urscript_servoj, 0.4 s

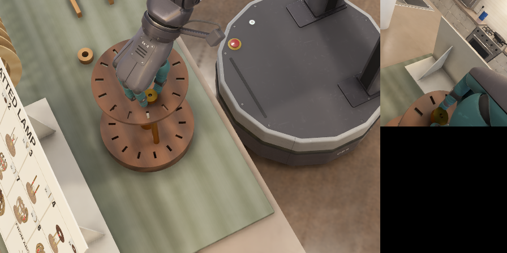R joints -26 108 154 -2 -72 7, 681 327 1172, -4 3 -100, 94 34 -2, 5, tips 14 30 123, 16 65 123, 6 35 80, -8 31 75, -18 32 65. Torso joints 680. Base. Camera 834 809 2163, -17 -37 -91, -90 44 -1
servoj([-0.4609, 1.8835, 0.154, -0.0351, -1.2623, 0.1222])
rq_move(241)
set_thumb([0.014, 0.030, 0.123])
set_index([0.016, 0.065, 0.123])
set_middle([0.006, 0.035, 0.080])
set_ring([-0.008, 0.031, 0.075])
set_little([-0.018, 0.032, 0.065])
set_torso([0.680])
set_base([0.000, 0.000, 0.0000])

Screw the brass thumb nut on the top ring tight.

servoj([-0.4615, 1.8830, 0.153, -0.0358, -1.2635, 0.1235])
rq_move(235)
set_thumb([0.004, 0.030, 0.122])
set_index([0.026, 0.067, 0.124])
set_base([0.000, 0.000, 0.0002])
